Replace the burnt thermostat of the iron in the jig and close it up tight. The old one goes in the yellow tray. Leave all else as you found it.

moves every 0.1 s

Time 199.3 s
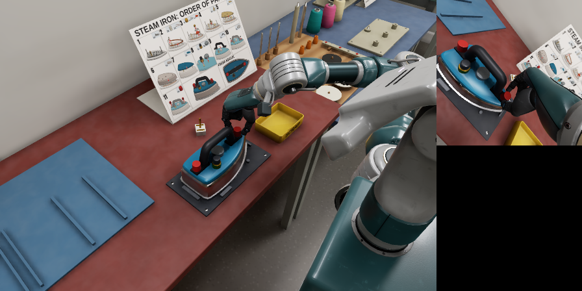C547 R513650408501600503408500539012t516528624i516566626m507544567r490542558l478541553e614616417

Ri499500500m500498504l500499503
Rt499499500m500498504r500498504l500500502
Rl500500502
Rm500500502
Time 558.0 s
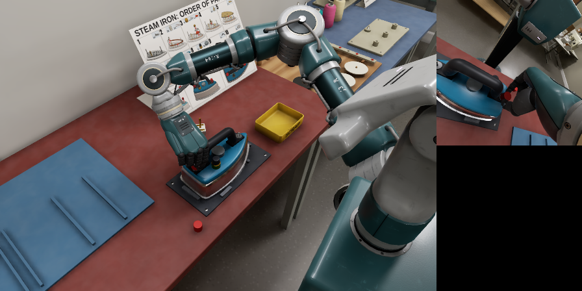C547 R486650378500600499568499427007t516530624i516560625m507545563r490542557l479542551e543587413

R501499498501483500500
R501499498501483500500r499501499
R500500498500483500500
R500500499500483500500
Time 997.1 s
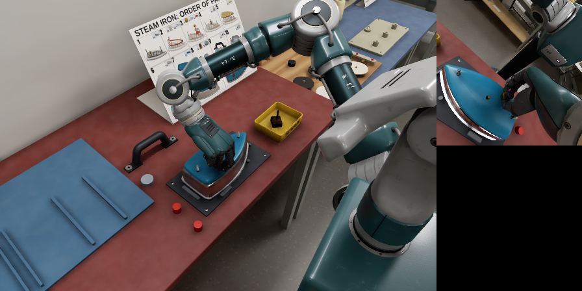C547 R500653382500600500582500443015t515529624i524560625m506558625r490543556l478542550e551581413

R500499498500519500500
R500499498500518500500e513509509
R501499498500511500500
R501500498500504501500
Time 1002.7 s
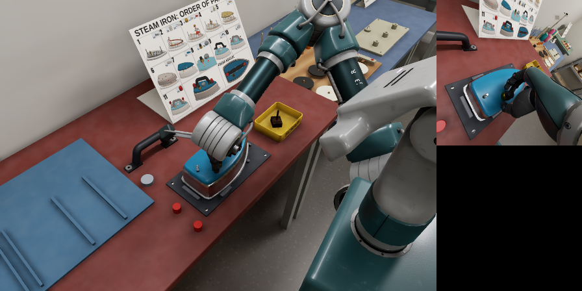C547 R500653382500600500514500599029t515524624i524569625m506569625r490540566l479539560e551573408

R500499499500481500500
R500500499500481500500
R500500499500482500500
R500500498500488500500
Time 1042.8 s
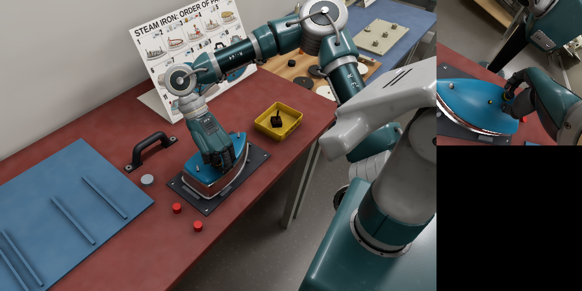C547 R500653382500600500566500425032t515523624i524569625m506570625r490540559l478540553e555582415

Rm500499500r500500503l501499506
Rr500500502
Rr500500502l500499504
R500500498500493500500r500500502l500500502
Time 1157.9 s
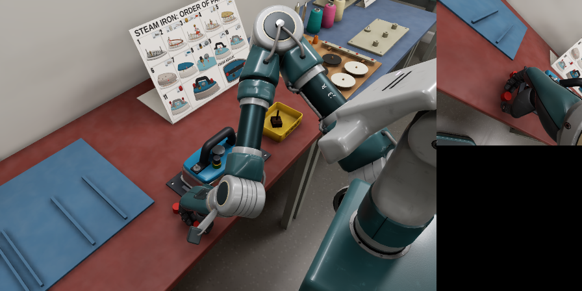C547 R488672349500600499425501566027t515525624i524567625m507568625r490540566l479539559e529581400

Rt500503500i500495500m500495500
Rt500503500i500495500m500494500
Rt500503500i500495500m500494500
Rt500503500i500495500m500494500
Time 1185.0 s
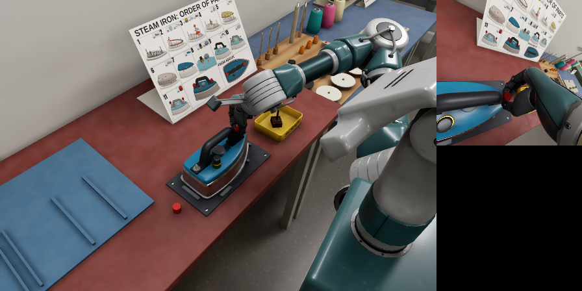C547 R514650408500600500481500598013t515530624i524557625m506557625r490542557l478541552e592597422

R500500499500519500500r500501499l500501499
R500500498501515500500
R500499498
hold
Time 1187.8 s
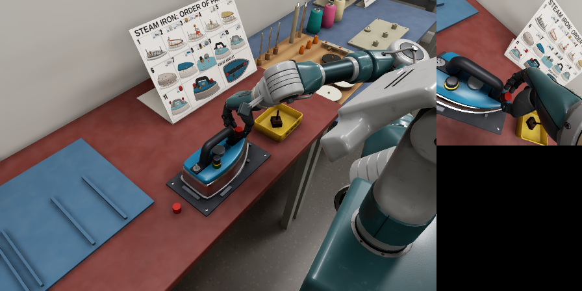C547 R513650408500600500427500568028t515525624i524568626m506568626r490540566l479539559e609609419

R500499499500481500500
R500499498500481500500
R500499498500482500500
R501500498500486500500
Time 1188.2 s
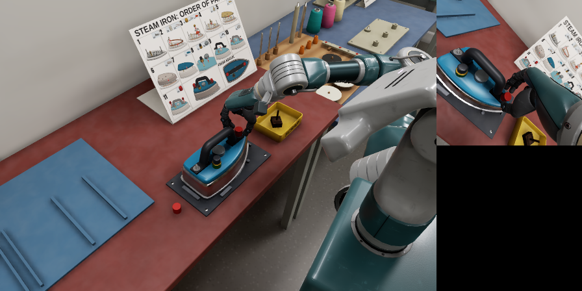C547 R513650408500600500411500546028t515525624i524568626m506568626r490540566l479539559e614613417

R501500499500493501500
hold
R500499499500500500500
hold
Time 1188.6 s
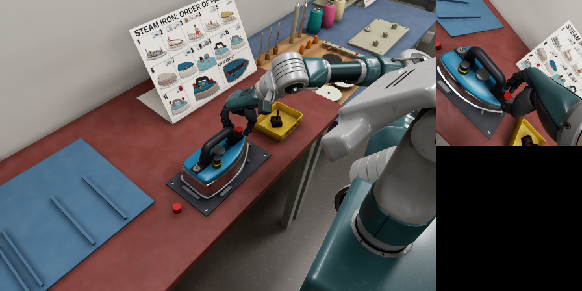C547 R514650408500600500409500542028t515525624i524568626m506568626r490540566l479539559e616614416

hold
Rt500505500i499494500m500494500
hold
Ri500494500m500494500
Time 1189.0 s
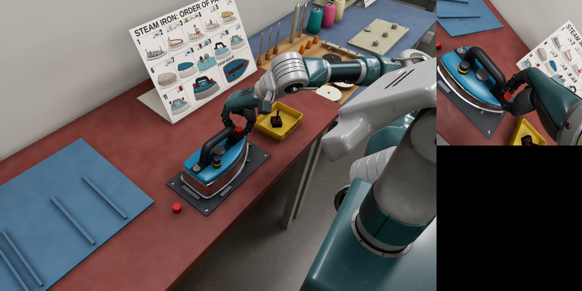C547 R514650408500600500409500542020t515528624i523563626m506563626r490540566l479539559e616614417

Rt500499500i500494500m500494500
Ri500494500m500494500
Ri500494500m500494500
R500500498t500503499i500498499m500498498
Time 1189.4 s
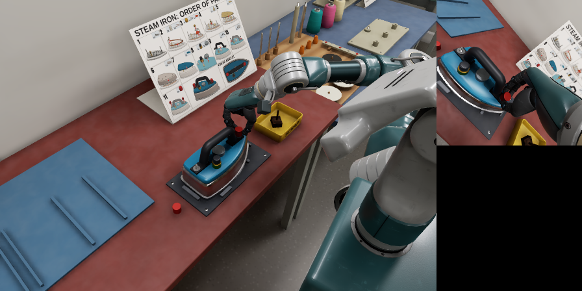C547 R513650408500600500409500542015t515527624i524557626m506557626r490540566l479539559e616614417

Rt501509498i499497498m500497497r500500499l500500499
Rt501514497i499495498m500495497r500500497l500500497
Ri499494498m500494497l501500497
R500499498500504500500i499493498m499493497r500500497
R500499498500512500500t501512497r500500497l501501498
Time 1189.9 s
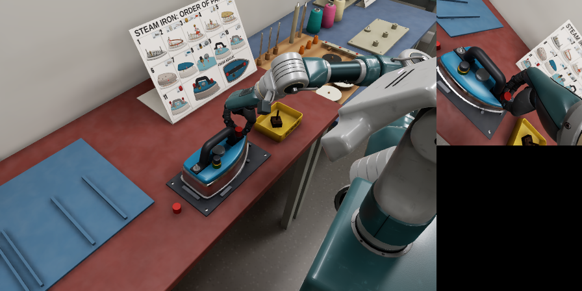C547 R513650408500600500410500545013t515530624i524558626m506558625r490540563l479539556e615614417

R500499499500517500500l500500498
R500499499500519500500t502512497r500500497l500500498
R500499499501519500500t503512497l500500498e488487504
R500499499501519500500r500501497l500501498
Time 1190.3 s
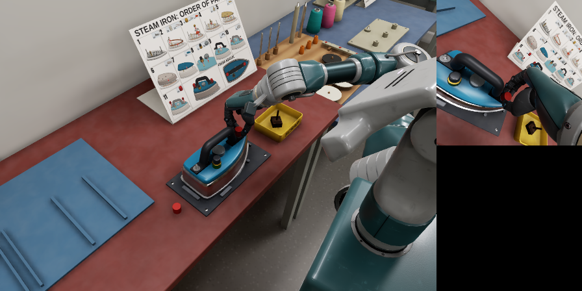C547 R513650408500600500426500567012t513530624i524557625m506557625r490540559l479539554e610610419

R501499499500519500500
R501499499500519500500
R500499499500519499500r499501498l500501499
R500499499500519499500
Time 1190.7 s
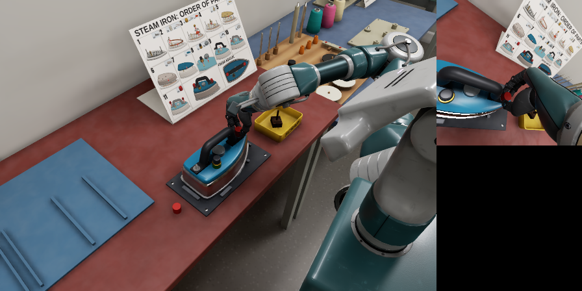C547 R514650408500600500448500585012t514530624i524557625m506557625r490541557l479541552e603604421

R500499499500519500500
R500499499500519500500
R500499499500519500500e480486501
R500499498501519500500
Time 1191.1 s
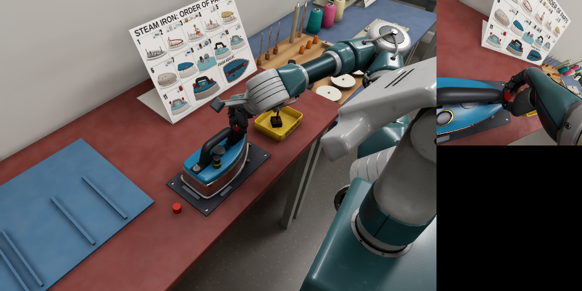C547 R514650408500600499474500597012t514530624i524557625m506557625r490542556l478541552e594599422

R500499498501519499500t504513496m500495498r500501499l500501499
R500499499500519499500
R500499499500515500500
hold
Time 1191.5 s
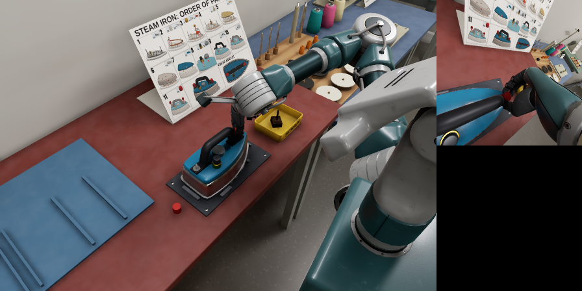C547 R514650408500600500500500600012t514530624i524557625m506557625r490543555l478542551e586595422

R500499499500502500500
Ri498493497r500501500
hold
Rt502506499i499497499m500497499
Rt500501500i500500501m500500501r500499500
Rt500499500i500501500m500501500
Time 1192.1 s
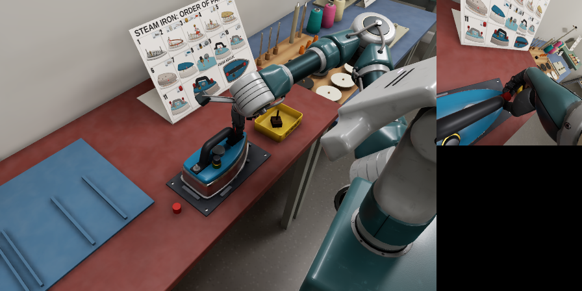C547 R514650408500600500502500600014t513528624i524557626m506558626r490543556l478542551e585595422

Rt500499500i500502500m500502500
Rt501498499i500502499m500502499
Rt501498500i500503500m500503500
Rt501495500i500509500m500509500r500499504l500498503
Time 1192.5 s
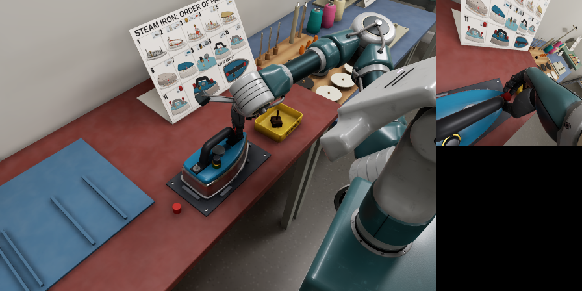C547 R514650408500600500502500600020t514526624i524560625m506561625r490542556l478542551e585595422

Rt501497500l500499503
Rt501499500r500499507l501498506
Rl501499504
R501500498500496500500m501500500l500500503
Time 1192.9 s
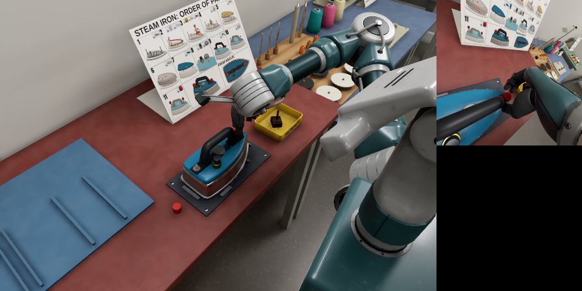C547 R514650408500600500501500600029t515524624i524568625m506568625r490541563l479540557e585595422

R500500498500488500500r500500502l500500502
R500499499500482500500t500501500r500500502
R500499499500481500500t500502500r500500502l501499502
R500499498500481500500
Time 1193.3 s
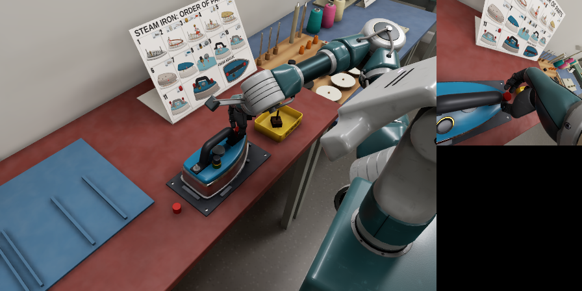C547 R514650408501600500476500597027t515525624i524568625m507568625r490541565l479539559e592598422

R500499498500481501500
R500499499500481501500
R500499499500481500500
R500499498500481500500
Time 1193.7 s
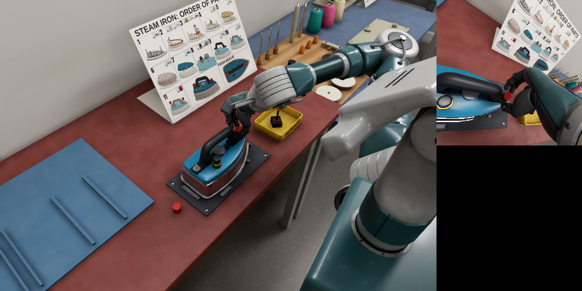C547 R514650408501600500449501586027t515526624i524568625m507568625r490541566l479539559e601603421

R500500498500481501500
R500500498500481501500
R500499498500481500500
R500499499500481500500
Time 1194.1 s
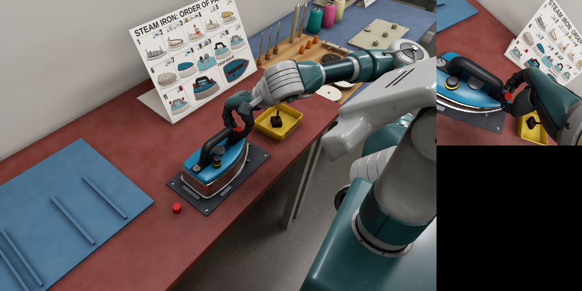C547 R513650408500600500427500568027t515526624i524568625m507568625r490541566l479539559e609609419

R500500499500481500500
R500500499500481500500
R500500499500481501500
R500500499500486501500
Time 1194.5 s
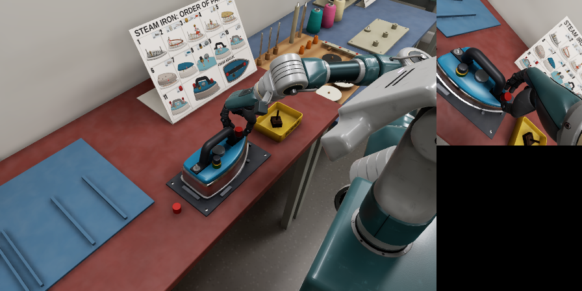C547 R513650408500600500411500545027t515526624i524568625m507568625r490541566l479539559e615613417

hold
R500499498500498500500
R500499498
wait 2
Rt500504500i499495500m500495500
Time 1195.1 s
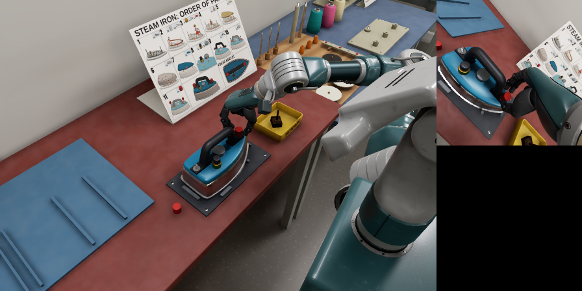C547 R513650408500600500409500542027t515526624i524568625m507568625r490541566l479539559e616614417

hold
Ri500495500m500495500
Rt500498500i500495500m500495500
Ri500495500m500495500
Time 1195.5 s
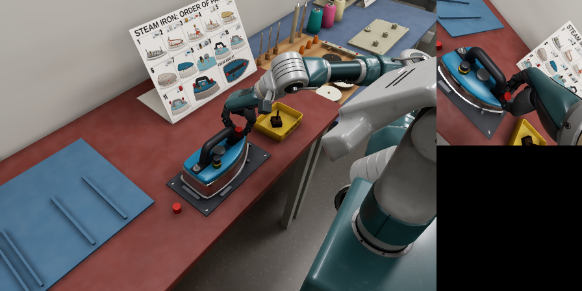C547 R513650408500600500409500542019t515528624i524561626m507561626r490541566l479539559e616614417

Ri500494500m500494500
Ri500494500m500494500
Rt500502500i500498499m500499499
Rt500507499i499497498m499498498r500500499l500500499
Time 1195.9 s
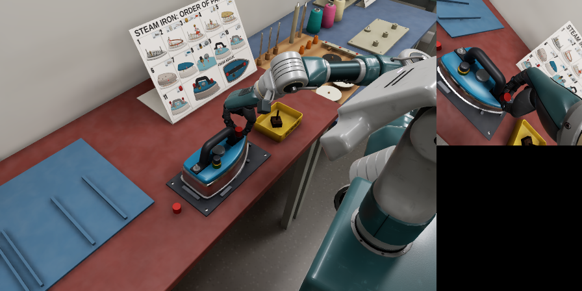C547 R513650408500600500409500542016t515527624i524557626m507557626r490541566l479539559e616614417

Rt501512498i499495498m499496497r500500497l500500497
Rt501512497i498493498m499494497
Rr500500497l501500497
R500499499500505500500t501512497i498491497m500492497r500500497
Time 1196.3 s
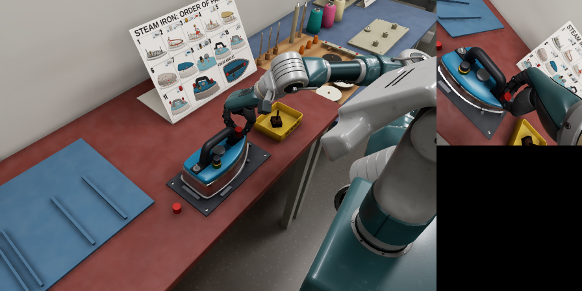C547 R513650408500600500410500543013t515529624i523558626m506557625r490541562l479539556e616614417

R500499499500512500500l501501498
R500499499501517500500r500500497l500500498
R501500499501519500500t502508498i499494498m500495498l500500498
R501500498500519500500r500501497l500500498e488488503
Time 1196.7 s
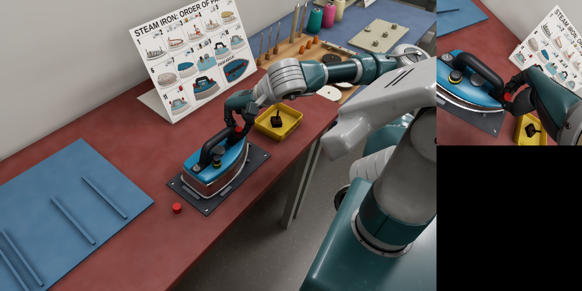C547 R513650408500600500423500564013t514529624i524557626m507556625r490540559l479539553e612612418

R501499498500519500500t502509498l500501498
R501499498500519499500t502510498m499494498
R500500498500519499500t502512497i499493497r499501498l500501499
R500500498500519500500t502513497i498492497m499493497l500501499
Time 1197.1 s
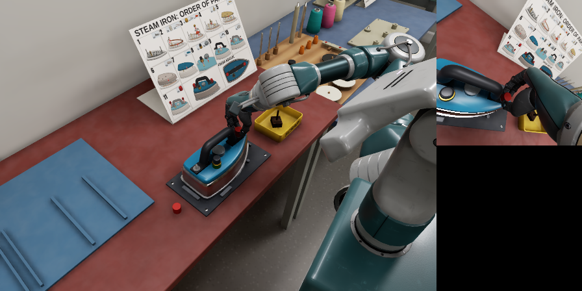C547 R513650408500600500445500583013t514529624i524557625m506556626r490542557l479541551e605605420

R500499498500519500500r500501499
R500499498500519499500r500501499l500501500
R500500498500519499500
R501500498500519500500
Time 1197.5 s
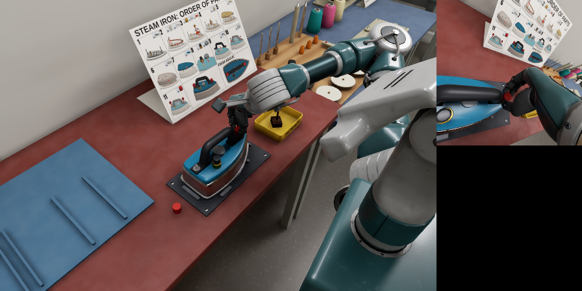C547 R514650408500600500470500596013t514529624i524557626m506556626r490543556l478542551e596600422

R501500498500519500500
R501500498500519500500e480488500
R500500498500519499500
R500500498500515499500
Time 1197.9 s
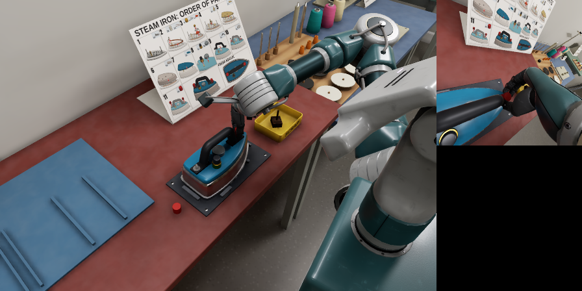C547 R514650408500600500498500600013t514529624i524557626m506556626r490543556l478542551e587595422

R500500498500507500500
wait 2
Rt501506499i499496499m500497499
Rt499500500i500499500m500499500
Rt500499500i500501500m500501500
Rt500499500i500501500m500502500
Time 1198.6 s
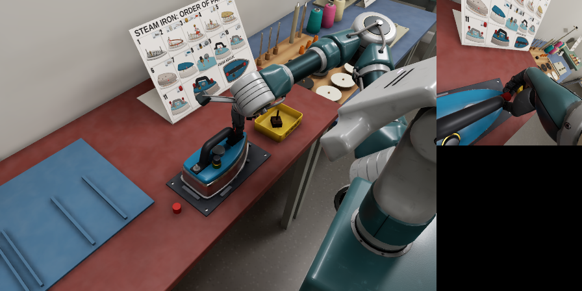C547 R514650408500600500501500600017t514527625i524559626m506559626r490543556l478542551e586594422

Rt500498500i500502500m500502500
Rt500497500i500503500m500503500
Rt501495500i500510499m500511499r500499504l500499503
Rt501497500i500508499m500509499
Rt501500500m500505500r500498507l501498506
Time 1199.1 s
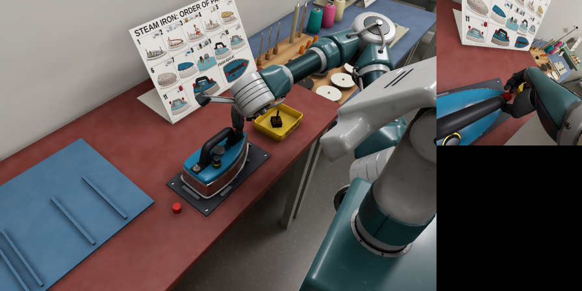C547 R514650408500600500501500600030t514523625i524568625m506568625r490542559l478541554e586594422

Rt501502500i500501500l500499503
R500499499500496500500r500500503l500500503
R500499498500488500500r500500502l500500502
R501499498500483500500r500500502
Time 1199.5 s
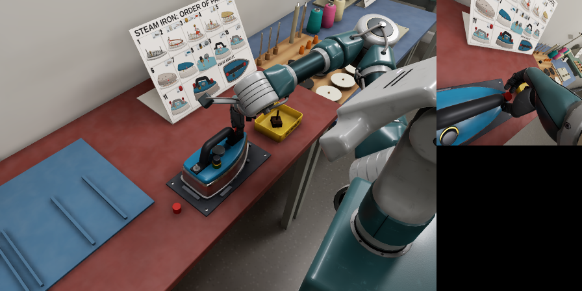C547 R514650408500600500490500599028t515525625i524568625m506568626r490541564l478540558e588596422

R501499499500481500500
R500499499500481500500r500500501l501499501
R500500499500481500500
R500500498500481501500
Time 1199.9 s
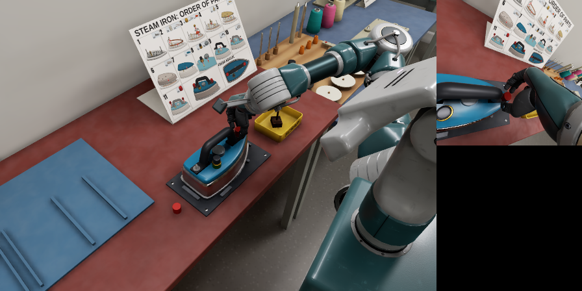C547 R514650408501600499462501592028t515525625i524568625m506568626r490540566l479539559e597600422

R500499498500481501500
R500499499501481500500
R500500499500481500500
R499500498500482500500
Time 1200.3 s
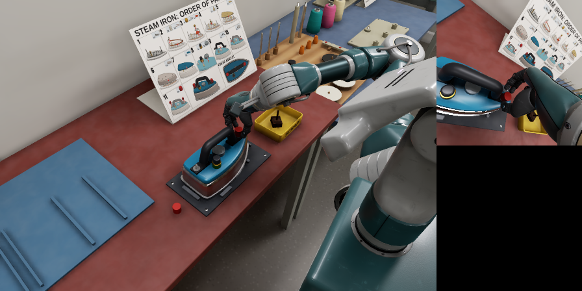C547 R514650408501600500437501578028t515525625i524568625m506568626r490540566l479539559e605606420

R499499499500482501500
R500499499500481501500
R501500499500481500500
R500500498500481500500
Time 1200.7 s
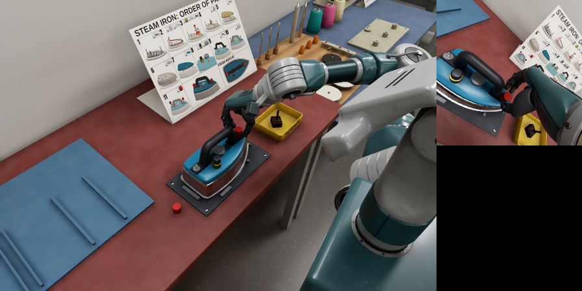C547 R513650408500600500418500557028t515525625i524568625m506568626r490540566l479539559e612611418

R500499498500481500500
R500499498500485500500
hold
hold
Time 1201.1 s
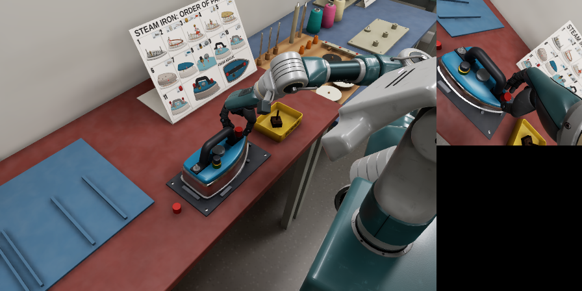C547 R513650408500600500409500542028t515525625i524568625m506568626r490540566l479539559e615614417

R501500499500500501500
hold
hold
Rt500506500i500496500m500494500
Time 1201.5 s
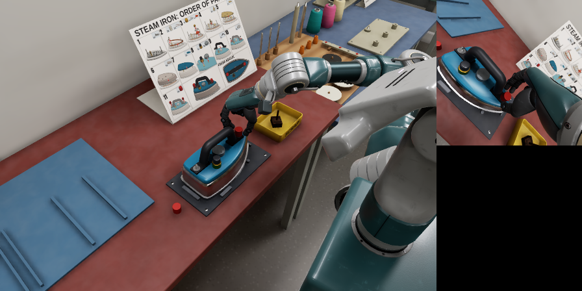C547 R513650408500600500409500542027t515526625i524568625m506568626r490540566l479539559e616614416

R499499498
Rt500505500i500496500m500494499
R500499499t500500499i500496500m500494499
Rt500500499i500496500m500495499
